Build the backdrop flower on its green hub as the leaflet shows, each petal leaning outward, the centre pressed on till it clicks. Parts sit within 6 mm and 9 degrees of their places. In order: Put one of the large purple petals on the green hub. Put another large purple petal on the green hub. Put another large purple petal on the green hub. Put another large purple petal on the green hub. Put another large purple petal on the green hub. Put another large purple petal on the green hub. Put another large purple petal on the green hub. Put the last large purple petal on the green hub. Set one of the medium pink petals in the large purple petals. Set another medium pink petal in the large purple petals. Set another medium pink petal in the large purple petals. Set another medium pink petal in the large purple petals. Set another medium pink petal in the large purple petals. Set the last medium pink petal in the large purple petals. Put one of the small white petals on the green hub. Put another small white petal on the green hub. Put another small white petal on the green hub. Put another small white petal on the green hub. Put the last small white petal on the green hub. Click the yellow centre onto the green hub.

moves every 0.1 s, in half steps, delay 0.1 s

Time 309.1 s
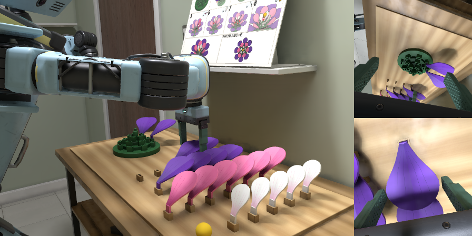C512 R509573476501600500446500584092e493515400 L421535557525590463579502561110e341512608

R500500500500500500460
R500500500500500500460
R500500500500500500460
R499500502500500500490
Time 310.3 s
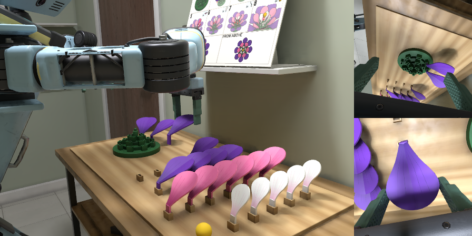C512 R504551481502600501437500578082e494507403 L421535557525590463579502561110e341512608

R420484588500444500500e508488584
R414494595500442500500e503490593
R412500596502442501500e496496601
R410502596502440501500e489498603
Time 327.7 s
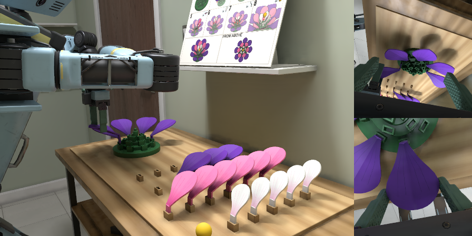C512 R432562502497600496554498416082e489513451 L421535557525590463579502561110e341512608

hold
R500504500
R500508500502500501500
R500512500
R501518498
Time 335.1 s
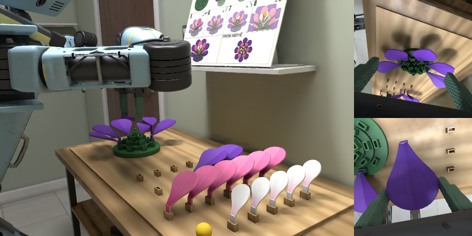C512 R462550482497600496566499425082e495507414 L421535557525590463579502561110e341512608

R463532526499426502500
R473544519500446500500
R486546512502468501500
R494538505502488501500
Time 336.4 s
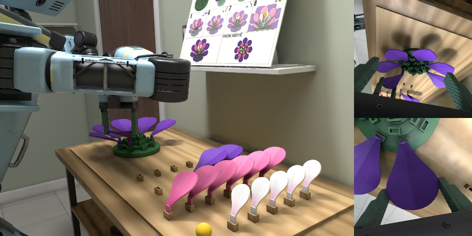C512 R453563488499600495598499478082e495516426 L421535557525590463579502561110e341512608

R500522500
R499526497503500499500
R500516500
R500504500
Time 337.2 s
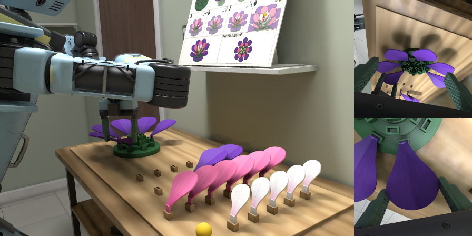C512 R453568488500600496598499478085e494519425 L421535557525590463579502561110e341512608

hold
hold
R500490500
R500472500
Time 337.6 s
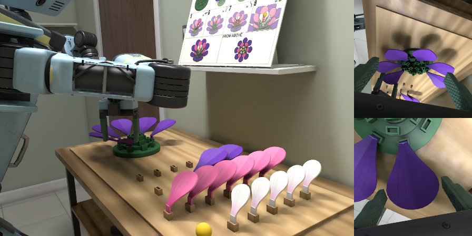C512 R453568488500600496598499478092e494519425 L421535557525590463579502561110e341512608

R503454499500506500500e504468501
R509440497500516500500e506460494
R522446490500534500500e504468480
R535468482500556500500e504482461
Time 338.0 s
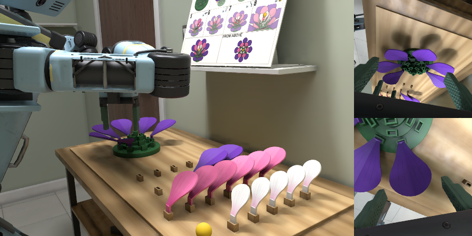C512 R454557487499600497595499470092e495513425 L421535557525590463579502561110e341512608

R548488475500576500500e501490448
R557496472500592500500
R559498470500598500500
R559500470500598500500
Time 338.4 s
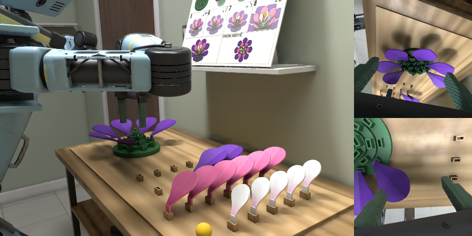C512 R466554482498600498560500420092e495510414 L421535557525590463579502561110e341512608

R561500471500598500500
R561500471500598500500e491494449
R561502471501598498500e489490453
R561500471499598497500
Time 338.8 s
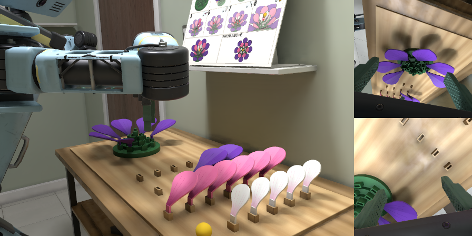C512 R479555475497600500488500401092e494510401 L421535557525590463579502561110e341512608

R562500469498600499500
R562500469500600500500
R562500469501598498500
R561500471498598499500e491492474
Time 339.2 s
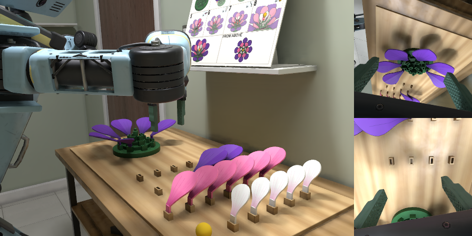C512 R493554469498600502422500437092e491510392 L421535557525590463579502561110e341512608

R559500470498598499500
R562500469500600500500
R562500469500600500500
R562500469498600499500
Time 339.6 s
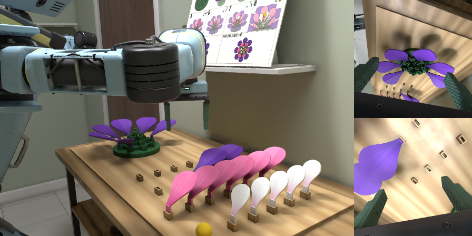C512 R507555462499600502400499509092e489509387 L421535557525590463579502561110e341512608

R559500470498594499500e495494488
R554500473500588500500e497494495
R545510476500576500500e497500495
R533530483498554499500
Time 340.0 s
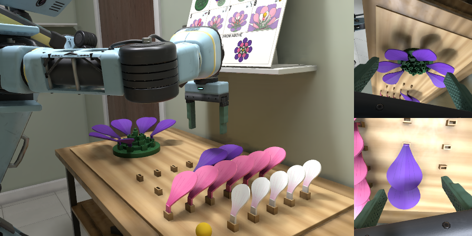C512 R520555456500600501430499571092e488508385 L421535557525590463579502561110e341512608

R520550489499532497500
R509566497501514498500
R503566499
R500554500
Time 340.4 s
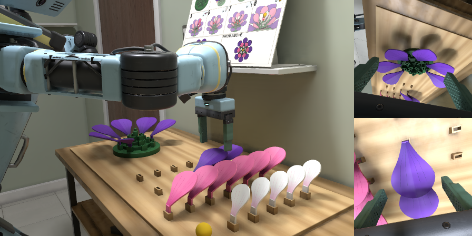C512 R523567453501600500447500585092e488512384 L421535557525590463579502561110e341512608

R499534502
hold
R500502500
hold
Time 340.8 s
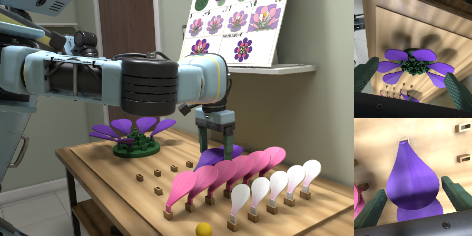C512 R523573454501600500446500584092e488515385 L421535557525590463579502561110e341512608

hold
R500500500500500500460
R500500500500500500460
R500500500500500500460
R500500500500500500490
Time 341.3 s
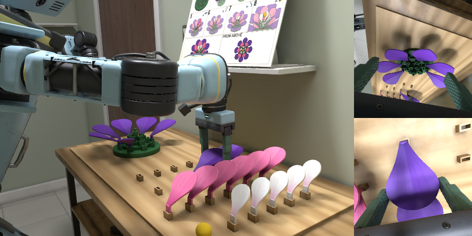C512 R523573454501600500446500584082e488515384 L421535557525590463579502561110e341512608

R500488500500500500490
R500464500500500500490
R497440501500502500500
R497422503500504500500e503472503
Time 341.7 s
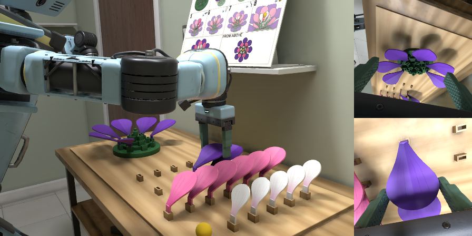C512 R523568454501600500447500585082e488514384 L421535557525590463579502561110e341512608

R485432514500516500500e506472508
R465458531500534500500
R446482546500552500500
R434492559500566500500
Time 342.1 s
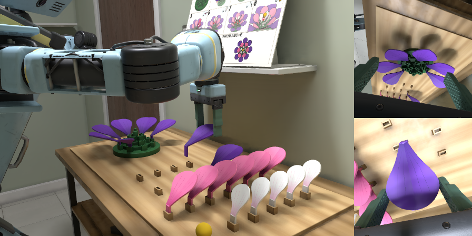C512 R518555458502600500463501593082e489509386 L421535557525590463579502561110e341512608

R426500565500574500500
R425500567500576500500e516500549
R425500567501576498500e516498555
R423500566501578498500e516500564
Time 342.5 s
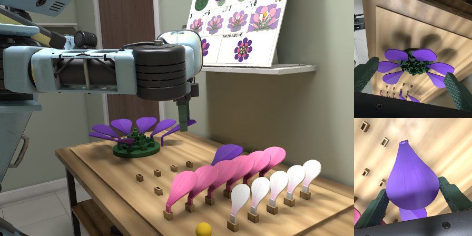C512 R502555472503600499518501598082e492509395 L421535557525590463579502561110e341512608

R421502568500580500500e514502576
R423502566500578500500
R431508560500570500500
R443516547500556500500
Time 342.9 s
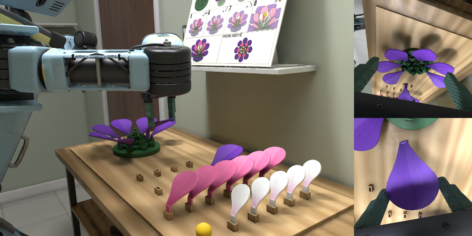C512 R485555487503600496569501572082e495510411 L421535557525590463579502561110e341512608

R464524529500536500500
R484528512500516500500
R494524505500506500500
R499516502
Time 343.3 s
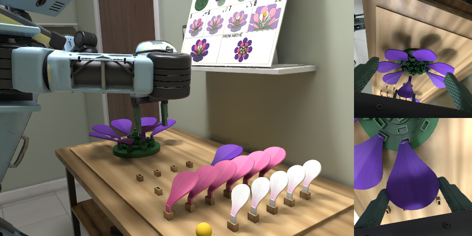C512 R478561492502600495584501554082e495513420 L421535557525590463579502561110e341512608

R502508501
hold
hold
R500502500
R500506500
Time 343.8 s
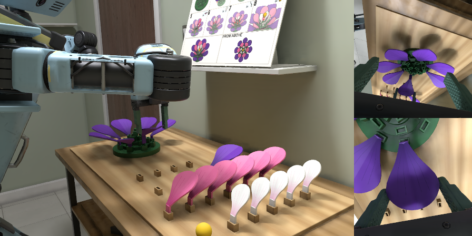C512 R478562493502600495584500554082e495514420 L421535557525590463579502561110e341512608

R500508500501500503500
R500512500
R500516500
R500522500
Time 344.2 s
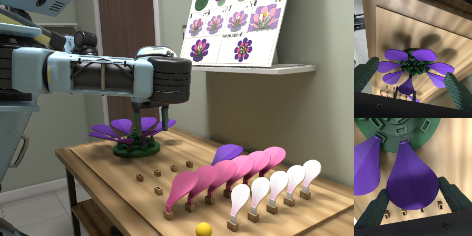C512 R478565493501600496584501554082e495515420 L421535557525590463579502561110e341512608

R501526498502500501500
R501518498
hold
hold
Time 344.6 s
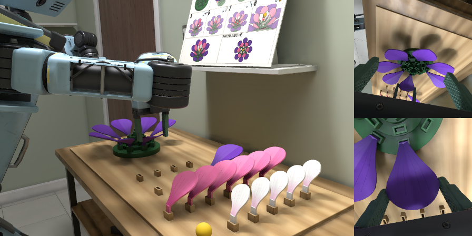C512 R478569492501600497584501554082e495518419 L421535557525590463579502561110e341512608

R500500500500500500514
R500500500500500500510
hold
hold
R500496500
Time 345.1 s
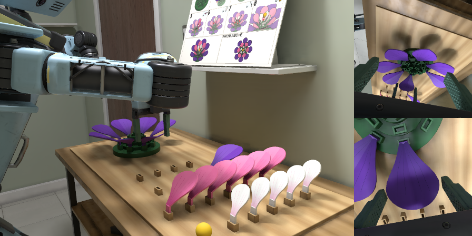C512 R478569492501600497584501554092e495518419 L421535557525590463579502561110e341512608

R500480500e502484501
R502464501500498500500e504474501
R513448493500490500500
R528440484498478499500
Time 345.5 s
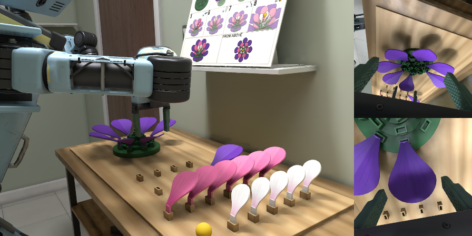C512 R478563492501600497583501555092e495515419 L421535557525590463579502561110e341512608

R554456468497458497500
R577480455495440496500
R591492451497430495500
R596498448498426493500
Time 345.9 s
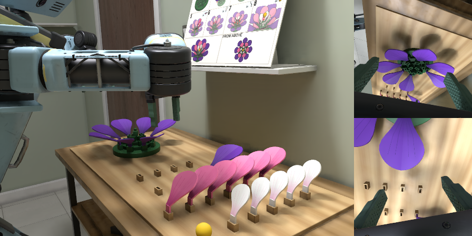C512 R492555485504600496558501581092e495510412 L421535557525590463579502561110e341512608

R596500446498424493500e490490443
R596500446498424493500e488488444
R594500447499424491500
R594500447500424492500
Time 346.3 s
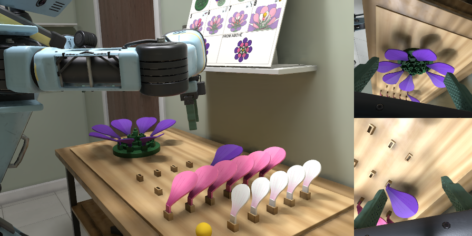C512 R513555473511599499505500600092e493508399 L421535557525590463579502561110e341512608

R591502451500426492500
R578516459502436492500
R560534468502452494500
R536554480501470496500
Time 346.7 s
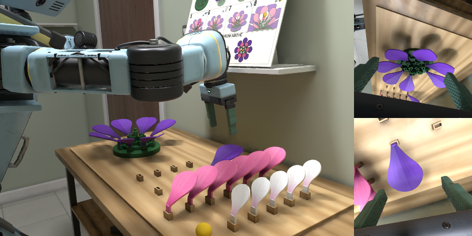C512 R532557463514599507455500589092e491509390 L421535557525590463579502561110e341512608

R515568492501486498500e497518495
R504562499
R500546500
R498526499
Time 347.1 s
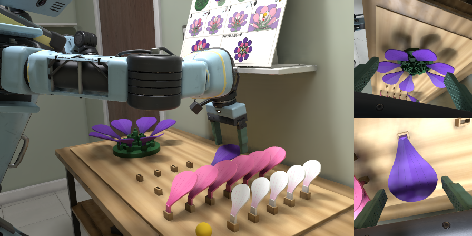C512 R535570461514599509446500584092e490513389 L421535557525590463579502561110e341512608

R498510499
hold
hold
R500498500500500500460
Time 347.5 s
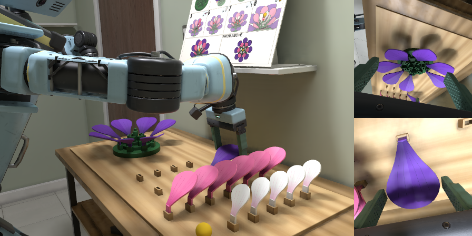C512 R535573461514599509446500584092e490514389 L421535557525590463579502561110e341512608

R500498500500500500460
R500500500500500500460
R500500500500500500490
R500498500500500500490
R500486500500500500490
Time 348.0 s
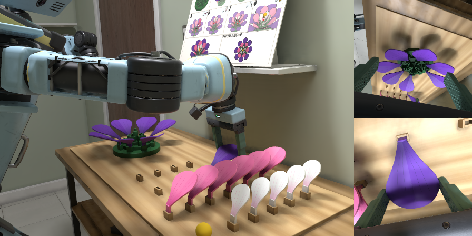C512 R535573461514599509446500584082e490514389 L421535557525590463579502561110e341512608

R500466500
R500442500
R498422499
R487416500500504500500
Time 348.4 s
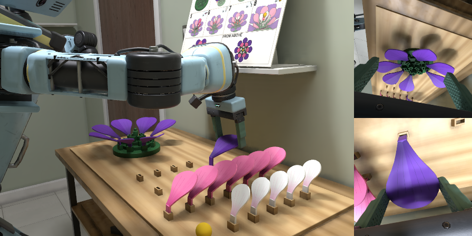C512 R535563461514599509446500584082e490512388 L421535557525590463579502561110e341512608

R471416499500510500500e499466496
R444432506500518500500e497470491
R417454516500524500500e499480497
R407478543498532499500e509490524
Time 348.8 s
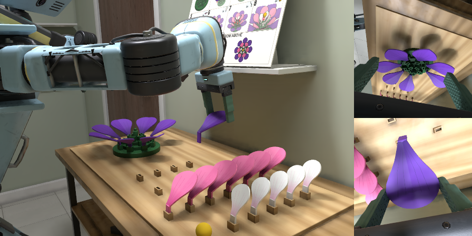C512 R526547462516598508455500589082e489506387 L421535557525590463579502561110e341512608

R409494572500538500500e521496555
R420502597500540500500e529496590
R437500610500538500500e527490615
R444500619500538500500
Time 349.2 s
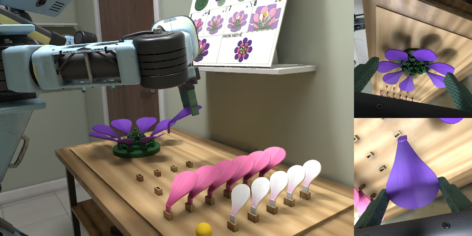C512 R507545479518598502482501598082e493504398 L421535557525590463579502561110e341512608

R451504617501540498500
R456518610501538498500
R461534601501532498500
R470552577501524498500e488520586
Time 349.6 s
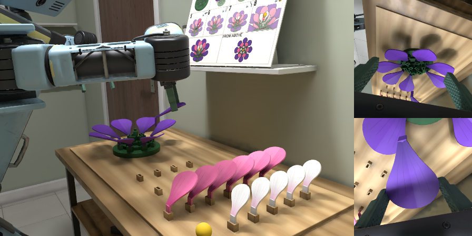C512 R496548504519598496511502599082e495504427 L421535557525590463579502561110e341512608

R479566548501516498500e490526553
R491560522e494530521
R498546508502502501500e497524503
R500526500e500510500
